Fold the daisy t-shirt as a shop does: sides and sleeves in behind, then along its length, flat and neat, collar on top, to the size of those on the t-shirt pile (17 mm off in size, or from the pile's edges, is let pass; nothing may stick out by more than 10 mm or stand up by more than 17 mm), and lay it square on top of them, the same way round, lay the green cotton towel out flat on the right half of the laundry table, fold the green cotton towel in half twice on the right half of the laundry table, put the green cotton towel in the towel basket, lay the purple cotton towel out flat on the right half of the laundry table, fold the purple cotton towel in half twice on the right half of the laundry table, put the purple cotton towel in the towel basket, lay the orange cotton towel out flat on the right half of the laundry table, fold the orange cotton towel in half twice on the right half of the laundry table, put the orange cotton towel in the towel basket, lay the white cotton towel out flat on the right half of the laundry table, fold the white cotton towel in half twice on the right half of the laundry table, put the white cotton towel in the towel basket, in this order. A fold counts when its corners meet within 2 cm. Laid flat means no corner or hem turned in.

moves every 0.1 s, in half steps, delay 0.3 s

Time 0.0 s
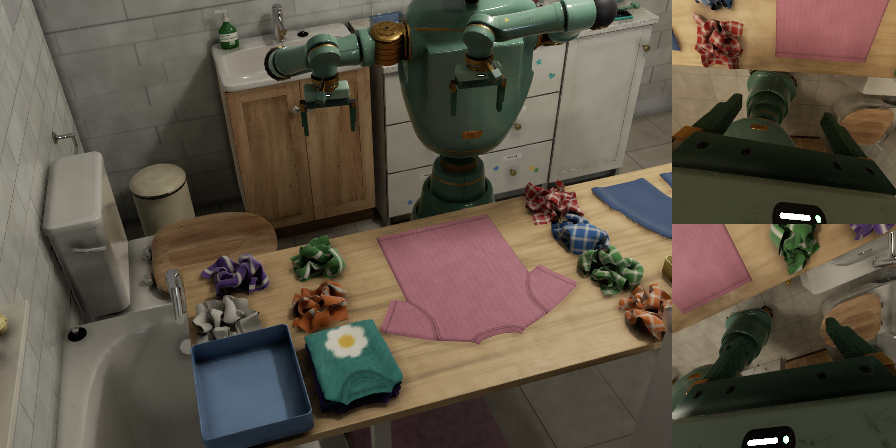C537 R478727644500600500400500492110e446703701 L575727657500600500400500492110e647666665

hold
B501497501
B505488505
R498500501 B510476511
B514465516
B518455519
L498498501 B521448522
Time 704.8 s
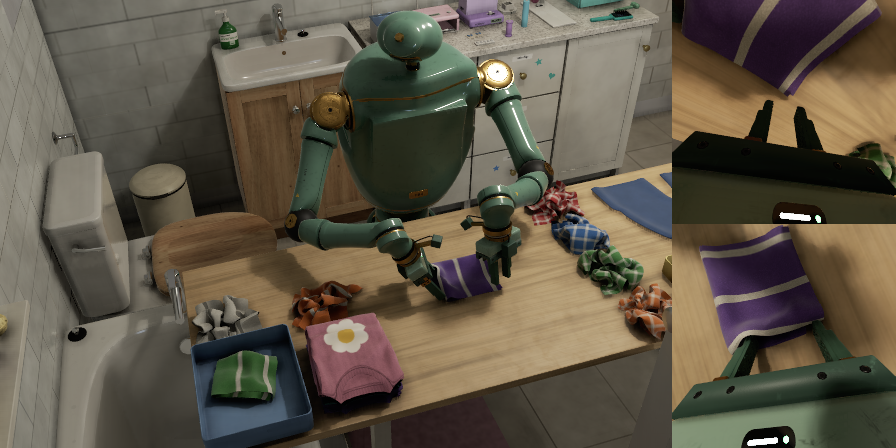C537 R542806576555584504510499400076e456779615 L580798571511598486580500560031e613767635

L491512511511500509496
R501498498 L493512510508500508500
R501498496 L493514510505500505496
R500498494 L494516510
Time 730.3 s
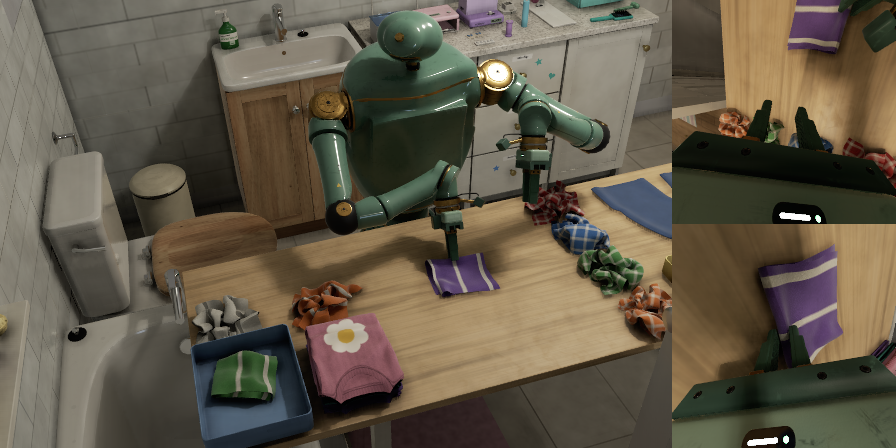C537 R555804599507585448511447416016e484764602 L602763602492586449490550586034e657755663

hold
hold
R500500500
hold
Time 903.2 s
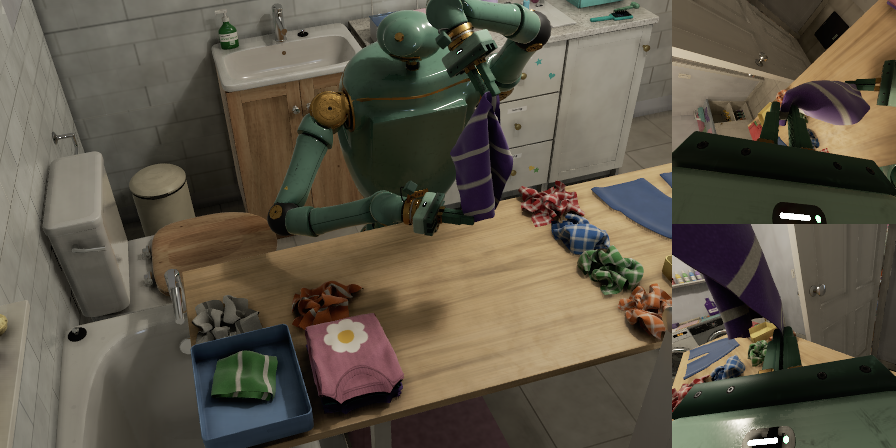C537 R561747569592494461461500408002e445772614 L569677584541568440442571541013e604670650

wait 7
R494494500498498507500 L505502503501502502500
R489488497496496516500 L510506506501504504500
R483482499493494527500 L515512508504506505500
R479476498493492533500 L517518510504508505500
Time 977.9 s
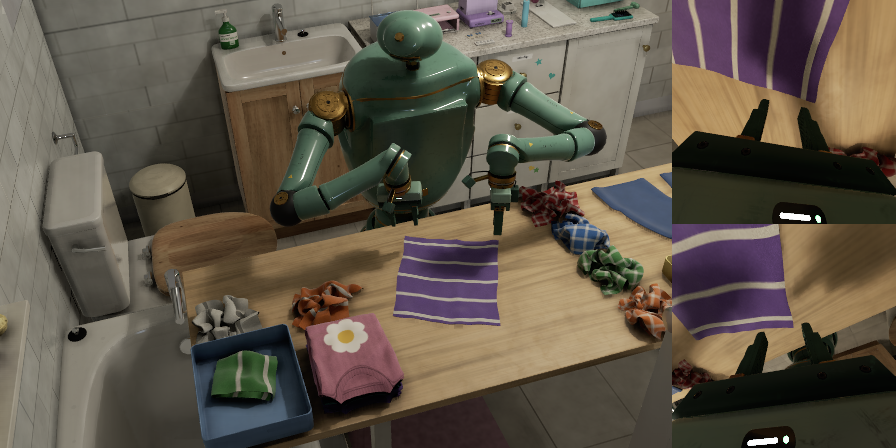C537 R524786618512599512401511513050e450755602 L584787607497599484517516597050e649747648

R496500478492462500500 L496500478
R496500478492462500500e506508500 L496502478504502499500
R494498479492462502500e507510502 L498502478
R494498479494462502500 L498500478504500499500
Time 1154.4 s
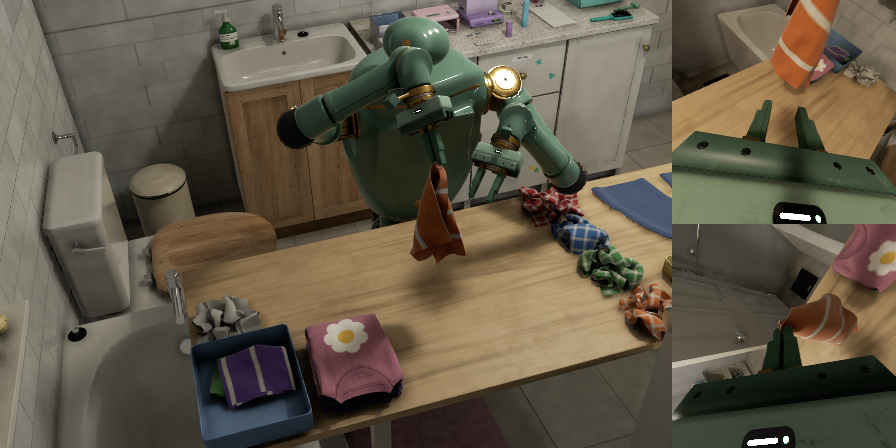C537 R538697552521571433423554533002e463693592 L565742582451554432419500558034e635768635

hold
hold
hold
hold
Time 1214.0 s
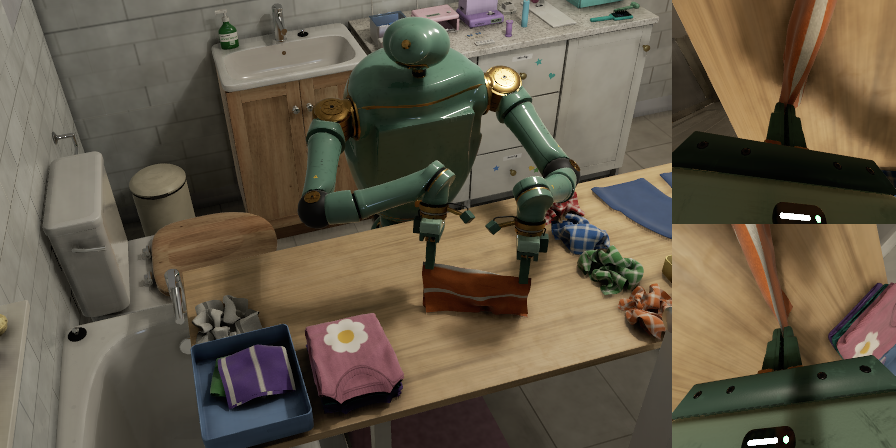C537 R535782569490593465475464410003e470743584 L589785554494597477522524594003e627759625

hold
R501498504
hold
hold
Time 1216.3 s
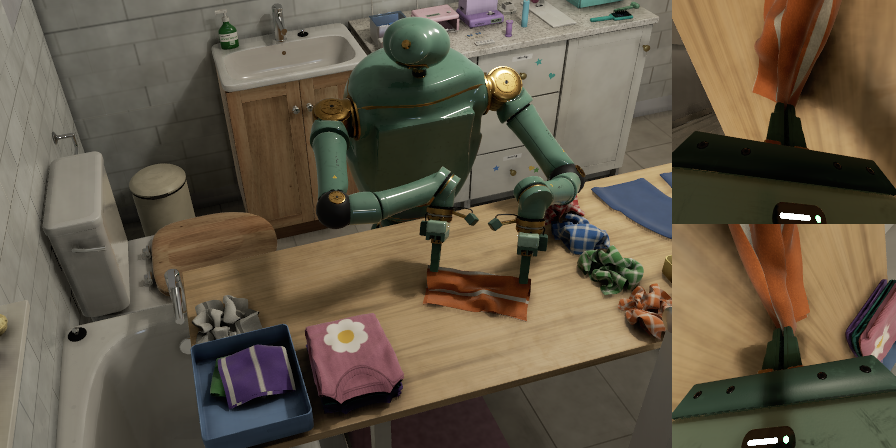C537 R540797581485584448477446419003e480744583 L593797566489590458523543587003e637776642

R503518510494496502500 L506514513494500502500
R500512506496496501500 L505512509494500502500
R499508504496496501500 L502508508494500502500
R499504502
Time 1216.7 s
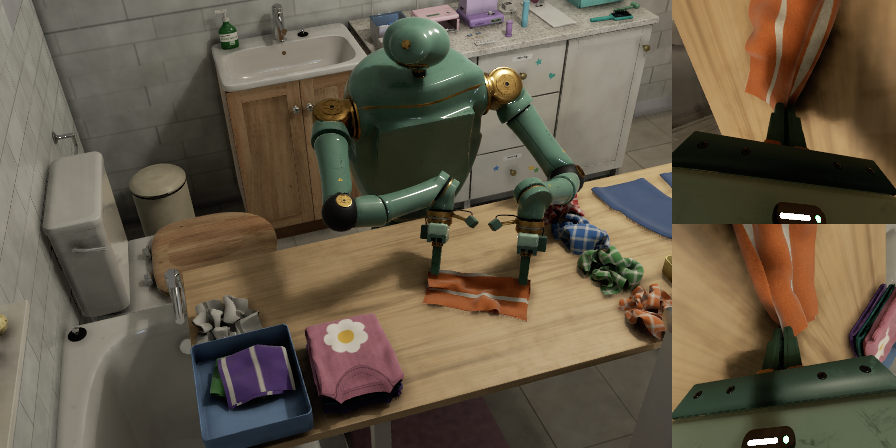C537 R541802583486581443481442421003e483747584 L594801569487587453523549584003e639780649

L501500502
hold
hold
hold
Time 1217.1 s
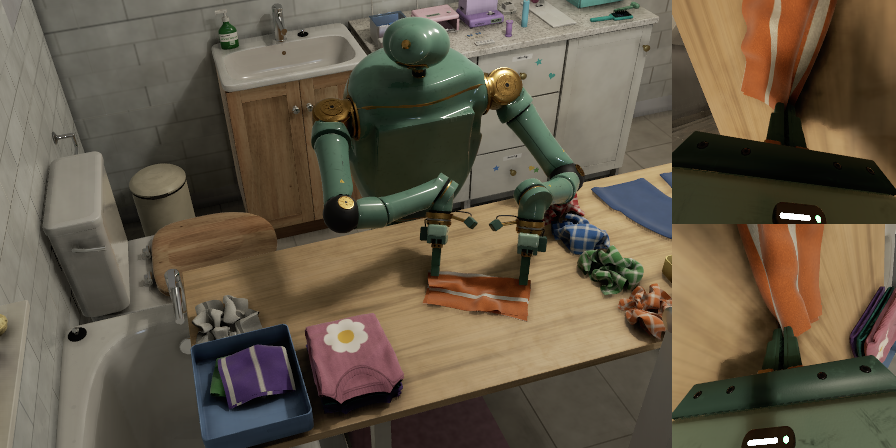C537 R541803584487580441483440422003e484749584 L594802570486586450522552583003e641782653

L499500496498500501500
L498502494494500502500
L498504494492498502500e490512509
L499502496492498500500
L496500495494498500500
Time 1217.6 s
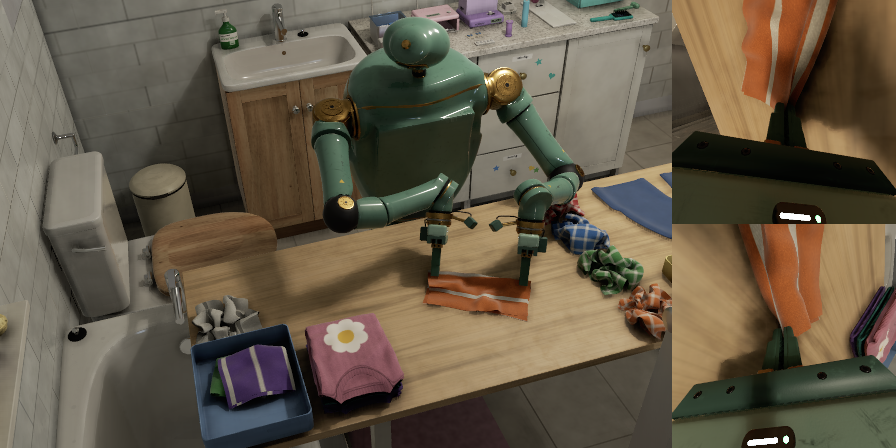C537 R541803584487580441483440422003e484749584 L594802569486585450522552582003e640782652

L496502493494498502500
hold
hold
hold
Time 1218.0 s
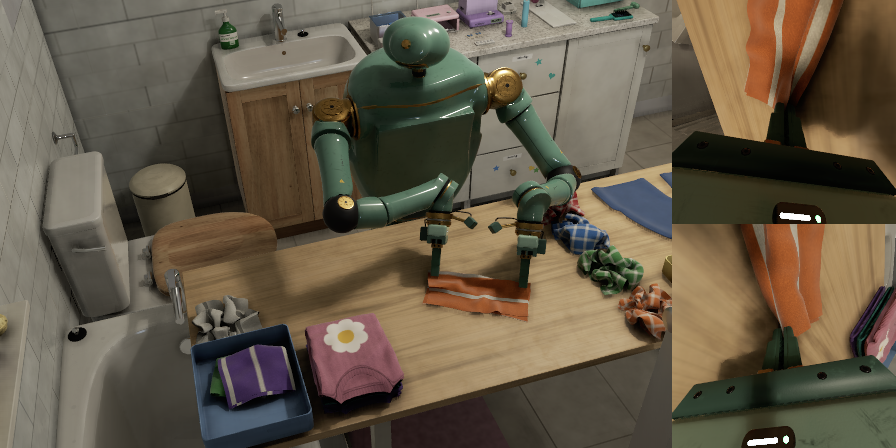C537 R541803584486580441483440422003e484749585 L593803568486583445520556580003e639784654

hold
R501496504502500499519 L501496504502500499519
R502492508504500499500 L502492506506500498500
R502490508506500498500 L502490508508500498500
R503490510506498498500 L501490510510500497500
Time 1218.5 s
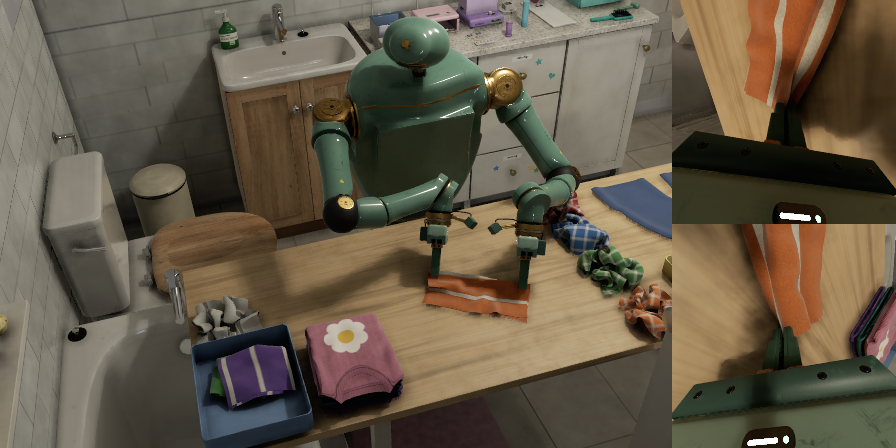C537 R541803584486580441483440422003e484749585 L593803568486582445520557580003e639784655

R501490512508498498500 L501488512512498497500
R502490516510498497500 L500484515513498496500
R502486516514496498500 L502480514515496496500
R502480516518494497500e485502500 L504476513518494497500
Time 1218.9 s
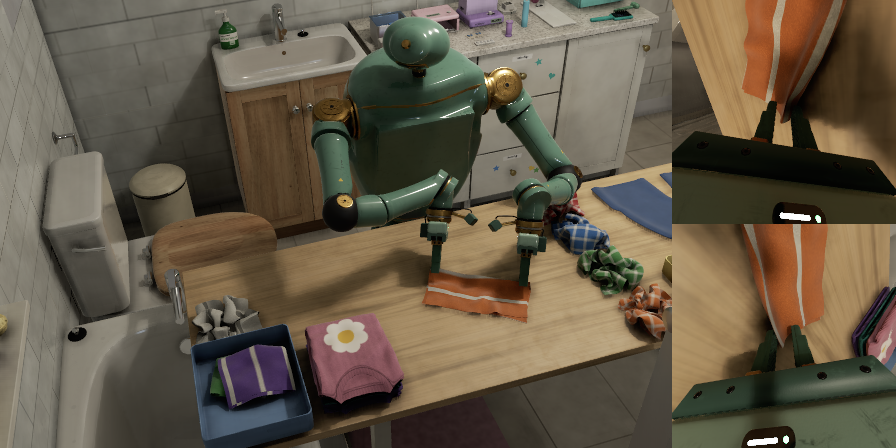C537 R541801586488583445483444419022e484748584 L594801569487585450521552583022e639782652

R502474514520492497500e479502500 L503474512522492496500
R501470512522490496500e475498499 L501472510524490495500
R499468504524486497500e471496500 L500470506524486497500
R500466500524484497500e469500502 L501468502524482497500
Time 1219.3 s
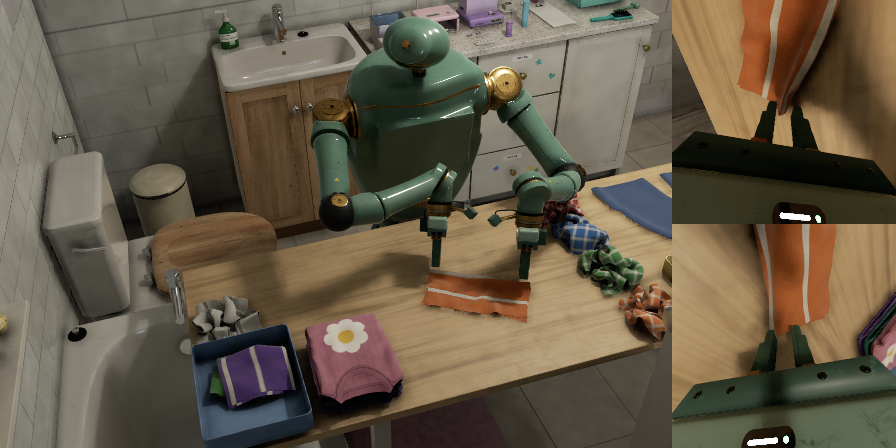C537 R542798589492588454485453413022e482747584 L595797572491591460519541589022e640778647

R499464496527482499500 L500466500524480497500
R498466492525480499500 L500466500522480498500
R500478494516486498500 L500478500515488500500
L500490500506496500500
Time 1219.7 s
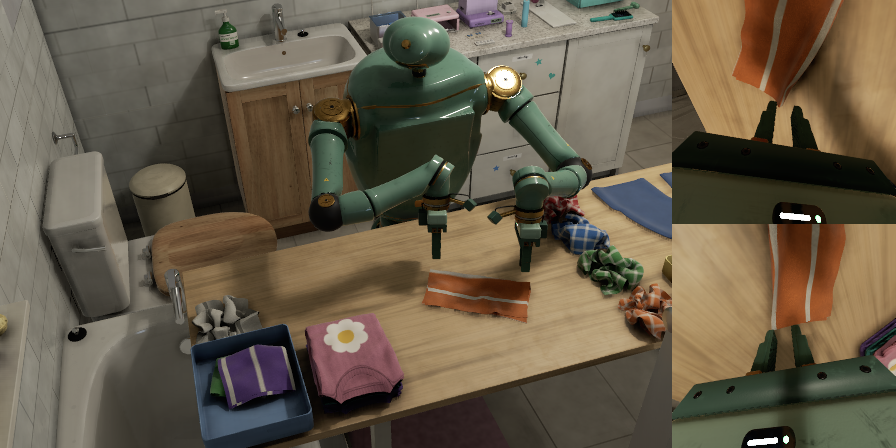C537 R542791590498595470494470405022e476747584 L595791573497597476509524597022e640768638

hold
hold
hold
R497498497501494502500 L495500491502492499485
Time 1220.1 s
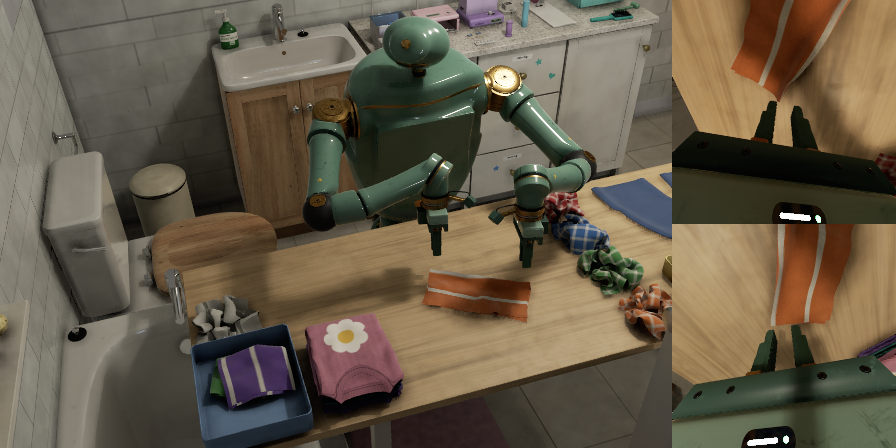C537 R542787589501598479501479402022e472746584 L595787573499599485502515599022e640759632

R496496493502486501500 L490502478504484501500
R494496485506478500500 L486508464508474500500
R493496481508472500500 L485512454509468502500
R492494477506472498500 L487518452509468502500e450496468
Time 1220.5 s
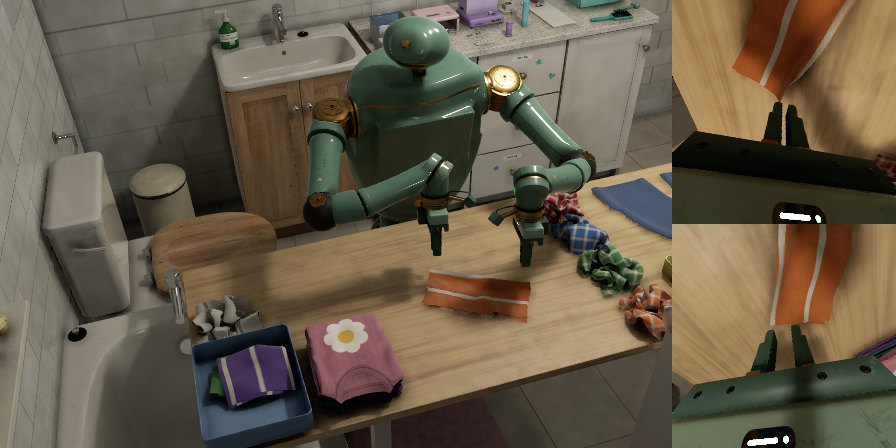C537 R542787588501598480504480402022e472746584 L594787572500599486498514599003e639759631

R492496479506472498500 L488524456509470502500e447502473
R492496479506474500500 L489532461507474502500
R492496479504478501500 L488538466504476501500
R495496481504480499500e495516505 L491544469502478501500
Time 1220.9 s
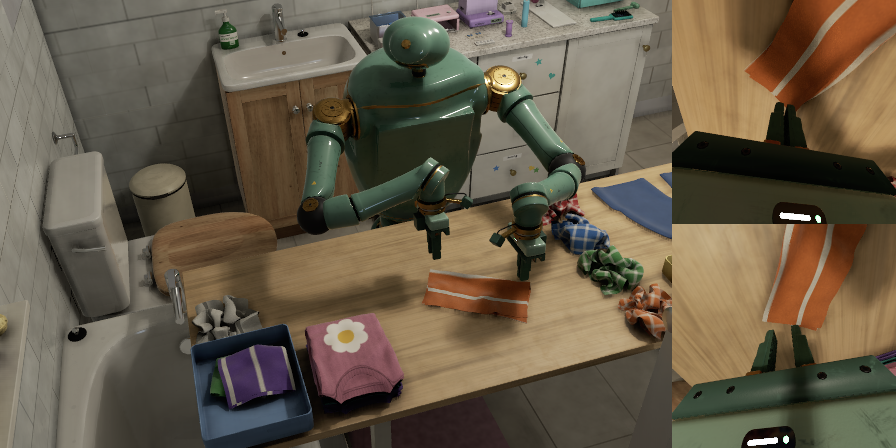C537 R540786584505599485523485404022e468750586 L591791562501600493476507597003e630756625

R493496483504480499500e495516505 L492546471502480501500
R494496485504482501500e497510505 L497540480502482501500
R495498489502484501500 L498530492502486501500
R496500493502486501500 L500522500
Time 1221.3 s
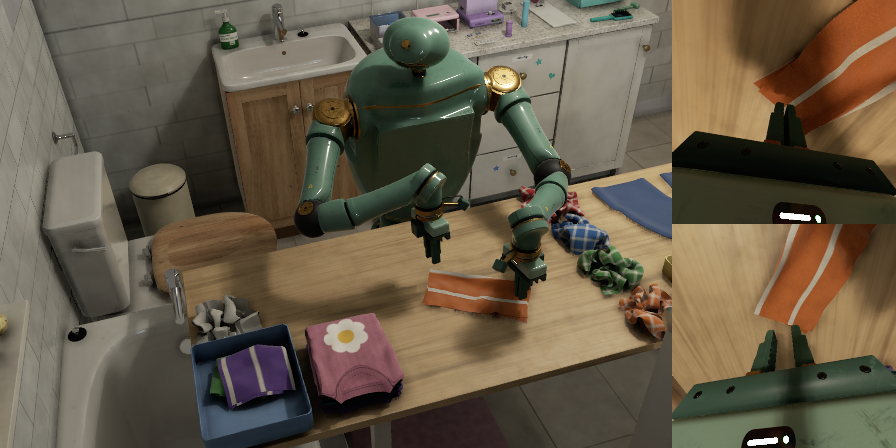C537 R539786580507599491539489409022e466753587 L589799555501600498459502591003e620757621

R497500497500490500500 L500516500
R497500497500494500500 L499510498
R499500498501494502500 L500506500
hold
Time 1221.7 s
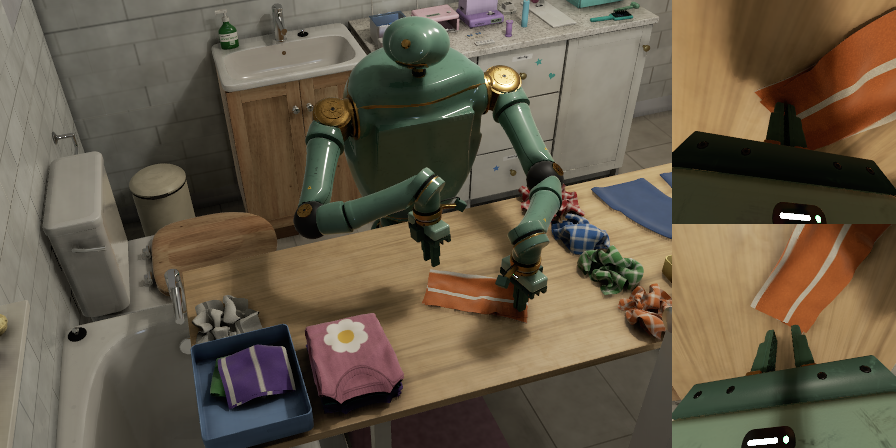C537 R538786577507600494550491414022e466755588 L588806553500600500452500588003e615758620

L500502500
hold
hold
L499502498
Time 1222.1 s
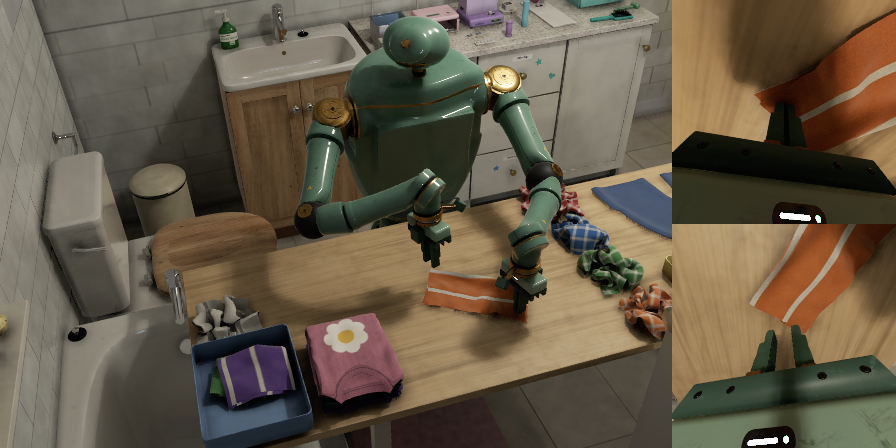C537 R538786577506600494553492415022e466755588 L588807553500600500452500588003e614758620

L497502497
L496502495
L498502494
L498504494
L498504494
L498502494
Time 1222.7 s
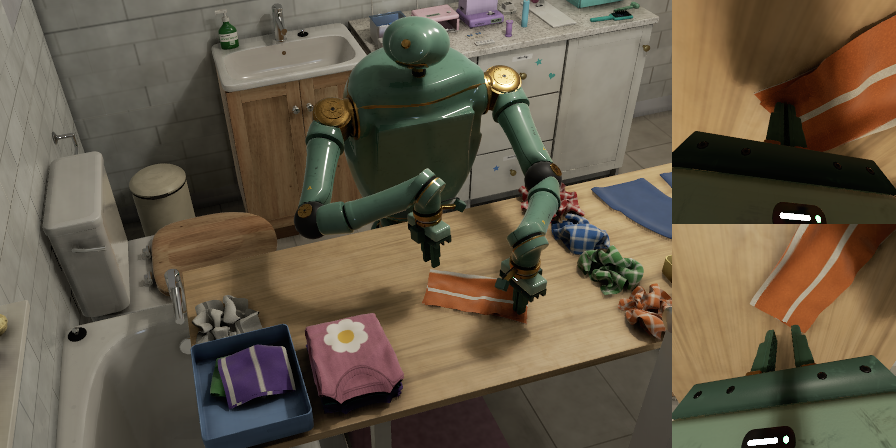C537 R538786577506600494553492415022e466755588 L588807552500600500452500588003e613758619

hold
L498504499
hold
hold
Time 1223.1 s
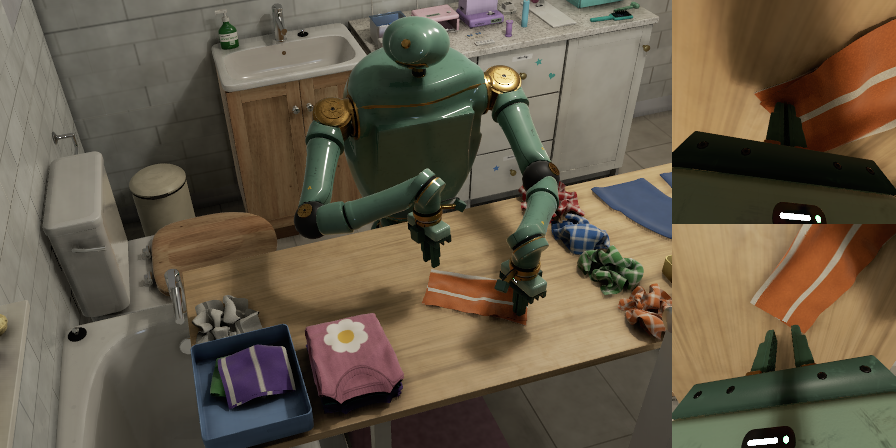C537 R538786577506600494553492415022e466755588 L588807551500600500452500588003e612757619

hold
L500494500
L500486500
L500482500
L501482502
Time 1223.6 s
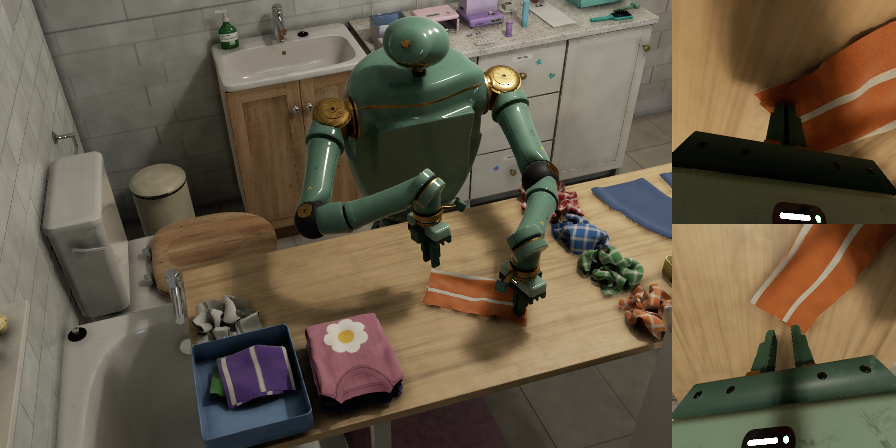C537 R538786577506600494553492415022e466755588 L588807550500600500452500588003e611756619

L501486502
hold
hold
hold
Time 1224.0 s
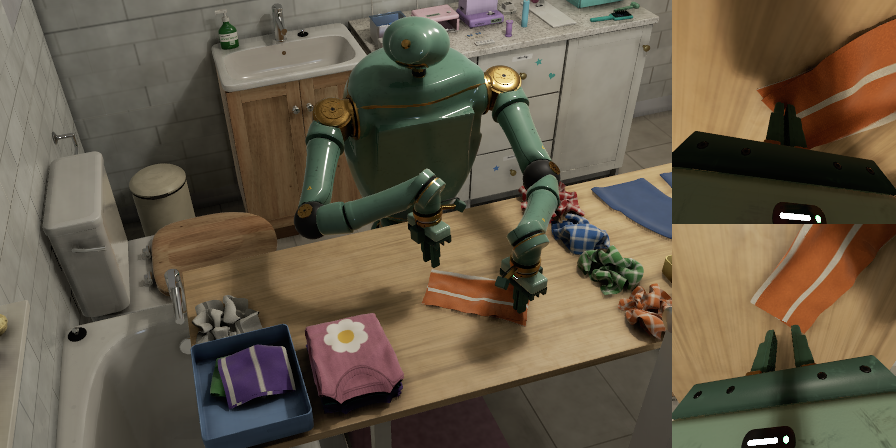C537 R538786577507600494553492415022e466755588 L588804550500600500452500588003e612755618

L500488508500492500527
L503478518500482500500
L504470528500472500500
L505470534500466500500
L506476536500464500500
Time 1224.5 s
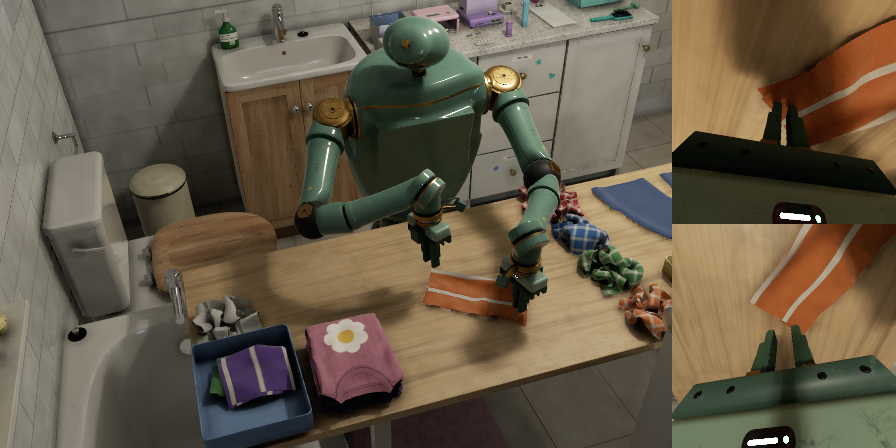C537 R538786577507600494553492415022e466755588 L588802551500600500450500587024e613755618

L506484536501462502500
L504494538502464501500
L506504542502466501500
L506516544502466499500
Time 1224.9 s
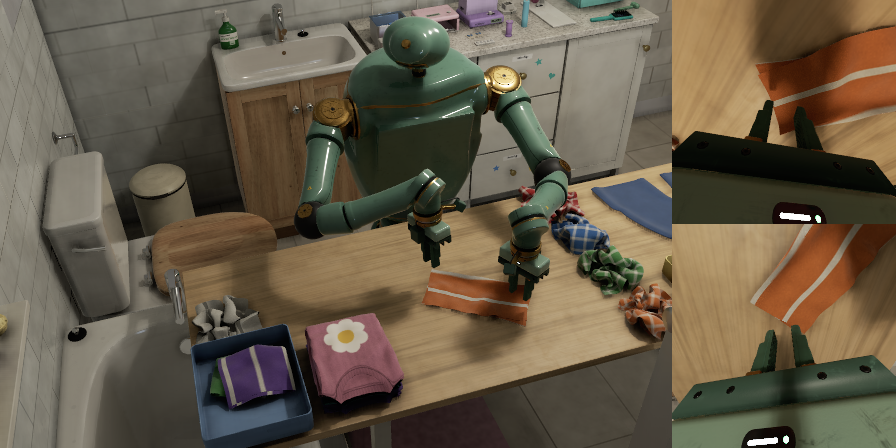C537 R538786577507600494553492415022e466755588 L589796558500600499429501571030e623756622

L507522542502468499500
L504522528501474502500
L501522512501480502500
L499524502
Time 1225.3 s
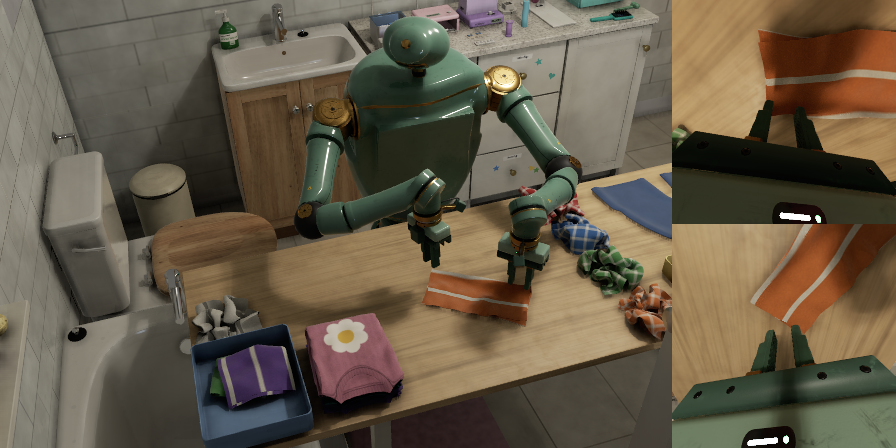C537 R538786577507600494553492415022e466755588 L590797565500600499415501553030e629758625

L498522499502496499500
L499522496
L499520496
L499516498
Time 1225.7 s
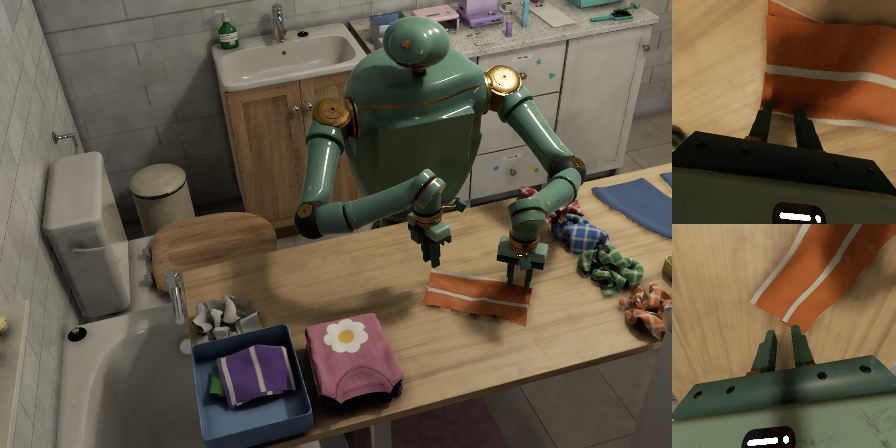C537 R538786577507600494553492415022e466755588 L591802569500600499408500540030e631760628

L499510498
L500506500
L500508500
hold
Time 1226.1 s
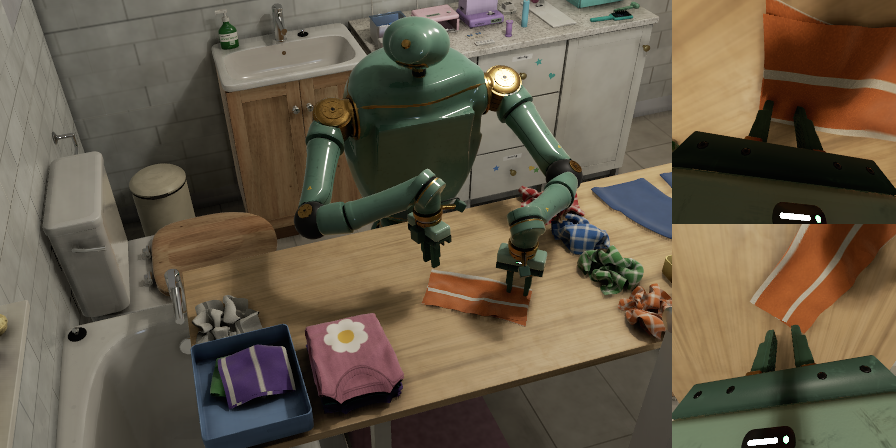C537 R538786577506600494553492415022e466755588 L591807568500600500408500539030e629763628

hold
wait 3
L498498501e499506502
L498488501
L498482501
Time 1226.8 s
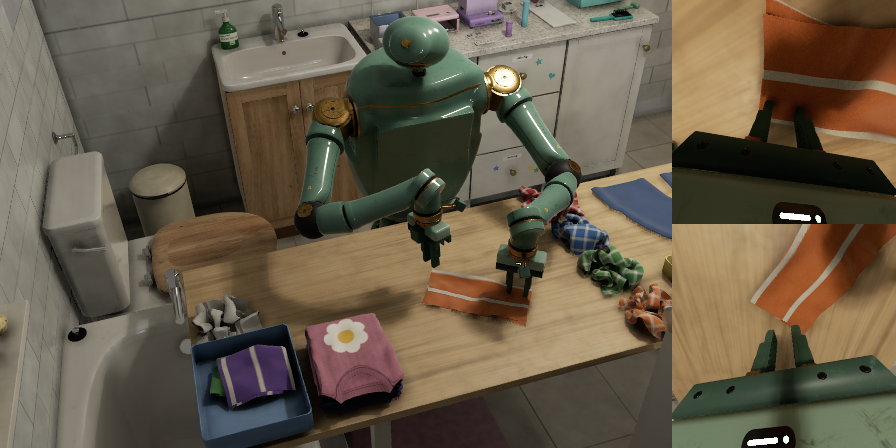C537 R538786577507600494553492415022e466755588 L591807568500600500408500539030e629763628

L502478501
L501486502
hold
hold
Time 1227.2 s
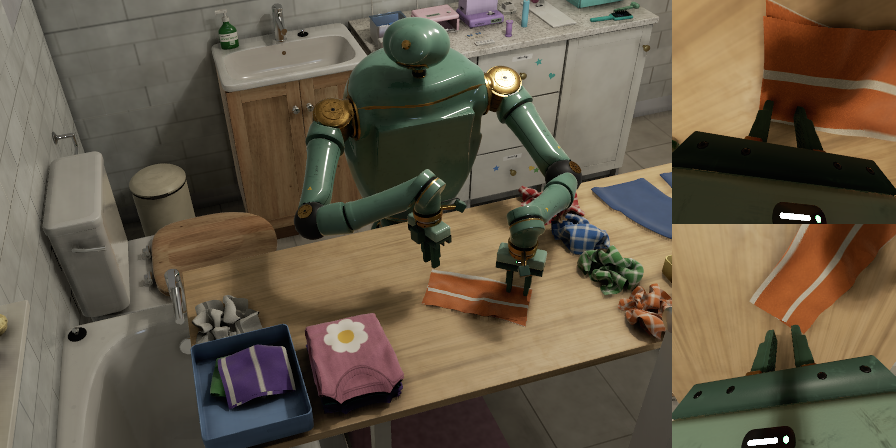C537 R538786577506600494553492415022e466755588 L590805567500600500408500539030e629762627

R503500489502492499540 L495490504496500501538
R508500475506482498540 L491480507494498502500
R514502461508474498540 L486474510493496504500
R520504453508468498510 L481472514491494505500
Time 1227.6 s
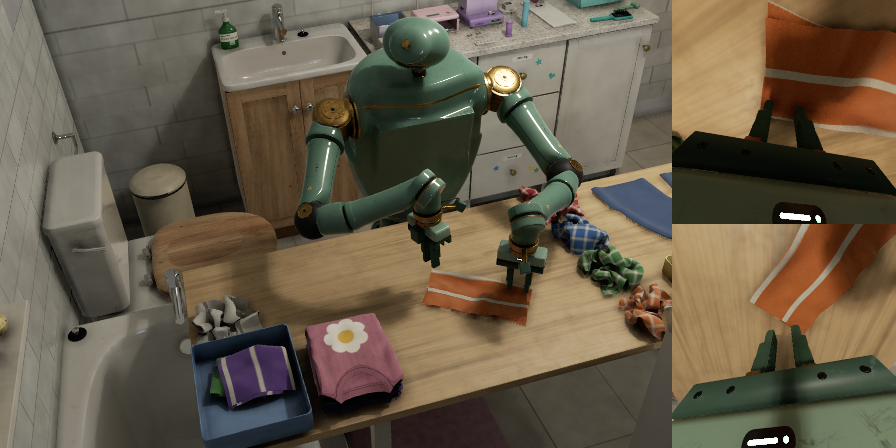C537 R538786577506600494553492415022e466755588 L590803567500600500408500539030e630761627

R528504453508464498500 L475474515489494505500
R531504456507464496500 L473480516488494503500
R533506464507464496500e549500499 L471490516488494503500
R535510469506464498500 L469496517489494505500
